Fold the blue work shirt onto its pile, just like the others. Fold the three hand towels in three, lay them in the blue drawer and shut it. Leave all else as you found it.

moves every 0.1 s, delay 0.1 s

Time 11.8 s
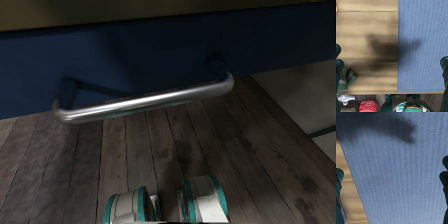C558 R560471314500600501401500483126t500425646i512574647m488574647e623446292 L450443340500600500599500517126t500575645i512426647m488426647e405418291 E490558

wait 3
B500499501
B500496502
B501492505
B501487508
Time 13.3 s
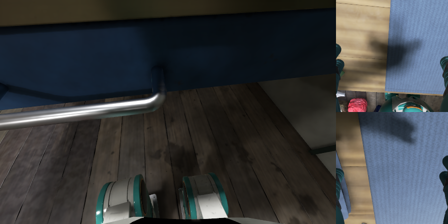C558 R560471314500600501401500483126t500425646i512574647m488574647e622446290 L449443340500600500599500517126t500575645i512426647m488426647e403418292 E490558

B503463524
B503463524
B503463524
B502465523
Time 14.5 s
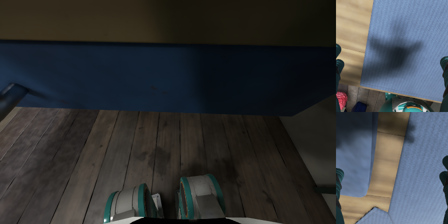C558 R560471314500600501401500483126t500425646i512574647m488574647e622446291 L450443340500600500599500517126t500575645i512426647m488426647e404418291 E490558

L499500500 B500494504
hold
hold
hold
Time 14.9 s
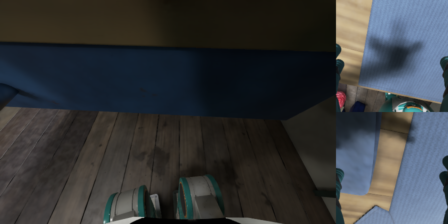C558 R560471314500600501401500483126t500425646i512574647m488574647e623446292 L449443340500600500599500517126t500575645i512426647m488426647e404418291 E490558

hold
hold
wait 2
E498494
E490472
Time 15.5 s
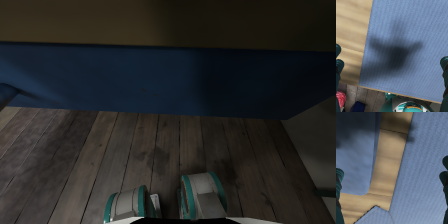C558 R560471314500600501401500483126t500425646i512574647m488574647e623446292 L449443340500600500599500517126t500575645i512426647m488426647e404418291 E490558

E479439
E468407
E460385
E458380
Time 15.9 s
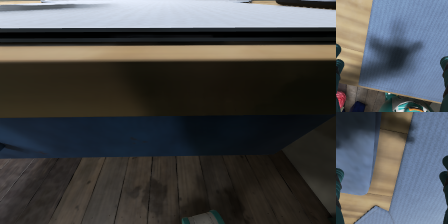C542 R552476316500600501403500474126t500425646i512574647m488574647e617451299 L439448331500600500597500526126t500575645i512426647m488426647e399424278 E484542

E463393
E473422
hold
hold
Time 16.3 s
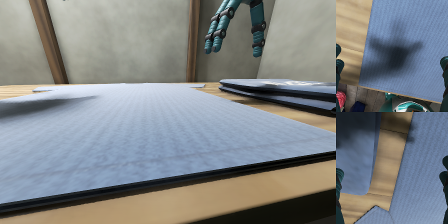C517 R538487320500600501409500460126t500425646i512574647m488574647e605461314 L425458319500600500591500540126t500575645i512426647m488426647e393434260 E476517

hold
hold
hold
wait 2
R501500507500501500500t500502501i500499501m500499501e503495497 L512502498500501500500t500498501i500502501m500502501e502494498
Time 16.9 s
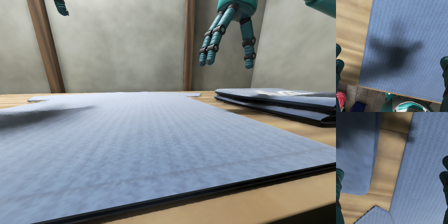C515 R537487321500600501409500458126t500425646i512574647m488574647e603462315 L423459317500600500591500542126t500575645i512426647m488426647e393435258 E475515

R502500515500502500500t500508503i500494502m500494502e505489494 L527504495500502500500t500491503i500507502m500507502e506486497
R504500523500503500500t500505500i500495500m500495500e505487494 L541507493500503500500t500495500i500505500m500505500e510481498
R504501528500503500500t500507499i500492499m500492499e503488495 L549509491500503500500t500493499i500507499m500507499e514480500
R504501531500503500500t500503500i500499500m500499500e500490498 L550511489500504500500t500500498i500502499m500502499e516486504
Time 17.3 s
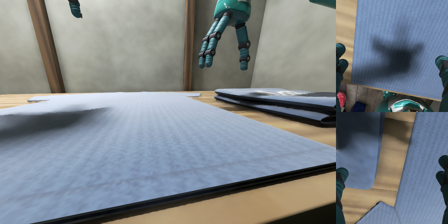C515 R538488328500600500408500461120t500431647i512568648m488568648e605459313 L437462315500600500592500538120t500569647i512432648m488432648e395430258 E475515

R503501531500504500500t500513502i500491502m500491502e498494501 L550513488500504499500t500495499i500503499m500503499e516494509
R503501532501504500500t500501499i500497499m500497499e495497504 L549514488500504499500t500498500i500504500m500504500
R502502532501504500500t500504498i500494498m500494498e494498505 L548514487500504500500t500493500i500508500m500508500
R502503532501504500500t500504498i500494498m500494498e492502507 L548515486500504500500t500495501i500502501m500502501
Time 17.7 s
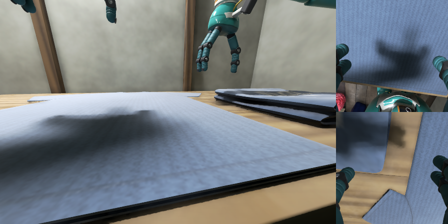C515 R539488342500600500406500467106t500438647i512561648m488561648e604456314 L459468310500600500594500533111t500565646i512437647m488437647e403426261 E475515

R501503533501504500500t500504500i500498500m500498500e489503509 L547516485500504499500t500489502i500508502m500508502
R500502534500504500500t500499500i500498500m500498500e488503510 L546516484500504499500t500497500i500504500m500504500
R500502533500504500500t500505500i500491500m500491500e486499510 L544516483500504499500t500493499i500509499m500509499
R501503533501504500500t500509500i500489500m500489500e486500510 L544516482500504500500t500495498i500507498m500507498
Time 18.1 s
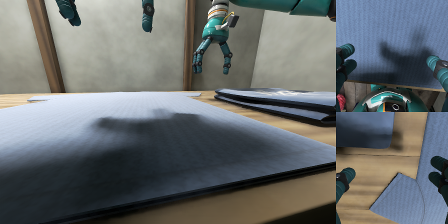C515 R540489357500600499404500473100t500440646i512558647m488558647e599457318 L479474303500600500596500527096t500557647i512444648m488444648e412425267 E475515

R501503534501503500500t500510500i500489500m500489500e485501510 L544518481499503500500t500493499i500509499m500509499
R500503534501503500500t500508500i500495500m500495500e483501511 L543518482500503499500t500494500i500504500m500504500
R498504534501504500500t500506500i500495500m500495500e480501511 L541519481500504499500t500493500i500505500m500505500e515502506
R498506535t500505499i500495500m500495500e479501511 L540519480t500493500i500505500m500505500e532505509
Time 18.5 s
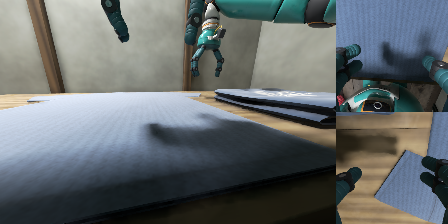C515 R540491372500600499403500478078t500451646i512547647m488547647e592458323 L498483294500600500598500522080t500549646i512452647m488452647e425426272 E475515

R498507536502501500500t500507499i500491500m500491500 L540520479t500493500i500509500m500509500e535505509
R498511537t500508500i500495500m500495500 L540521477t500493500i500505500m500505500
R497515537502500500500t500508500i500492500m500492500 L539524474t500493500i500508500m500508500
R496518537503500500500t500504500i500495500m500495500 L537526473i500505500m500505500
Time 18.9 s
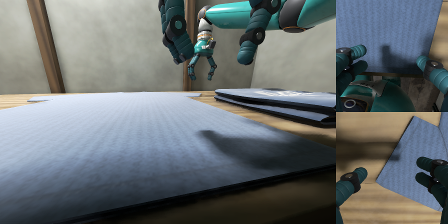C515 R539495388500600500402500480063t500459646i512540647m488540647e581458328 L516492284500600500598500521065t500541646i512459647m488459647e440427276 E475515

R496519537t500505500i500495500m500495500 L534525474t500495500i500505500m500505500
R497516530t500505500i500495500m500495500 L527520479t500495500i500505500m500505500
R497511521502500500500t500505500i500495500m500495500 L519513485t500495500i500505500m500505500e521497496
R498505511i500497499m500497499 L509506492t500496500i500505500m500505500e511494495
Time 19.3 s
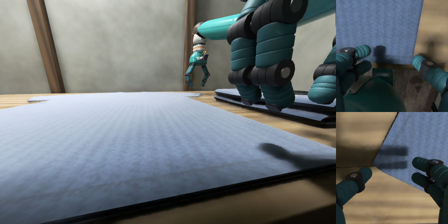C515 R538502402499600502402500480051t500465646i512534647m488534647e566460333 L529502274500600500598500521052t500535646i512465647m488465647e455430277 E475515

Rt500512497i500491498m500491498 Lt500493498i500505499m500505499
Rt500504499i500497499m500497499 Lt500499500i500502500m500502500
Rt500499501i500500501m500500501 L500500500
R500502500t500495501i500503501m500503501 L500502500
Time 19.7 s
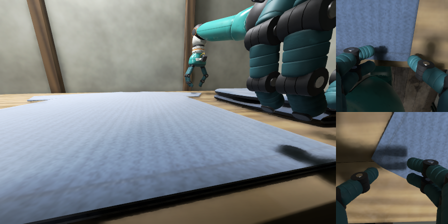C515 R538502404499600504402500480037t500473644i512528646m488528646e563460333 L531502273500600500598500521043t500530645i512470646m488470646e458428275 E475515

R500507497499500501500t500497501 L500507500500501501500e502510505
R501513494498500502500 L500513500500501502500e503518508
R501516494497500502500 L500516500499500502500e505516506
R502515494497500502500 L500515500499500502500e505510503
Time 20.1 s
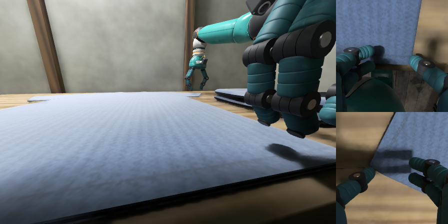C515 R538507402498600502402498480044t500469645i512530647m488530646e566462333 L531506273498600500598502520045t500531646i512469647m488469647e458432277 E475515

R501508496 L500509500
L500503500
hold
hold
R500501500 L500501500
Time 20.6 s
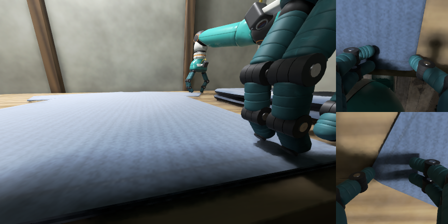C515 R538509401496600500402496480044t500469646i512530646m488530646e568464333 L531509273497600499598503520045t500531646i512469647m488469647e460434278 E475515

R500502500
R500503500 L500502500
R499503500 L500503500
R499503500 L500503500
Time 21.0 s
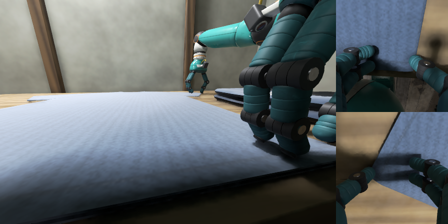C515 R538510401496600500402496480044t500469646i512530646m488530646e568464333 L531510273497600499598503520045t500531646i512469647m488469647e460434278 E475515

R500503500 L500502500
R500503500 L500503500
R500503500
L499503500
L499503500500500501500
R500503500t500499500
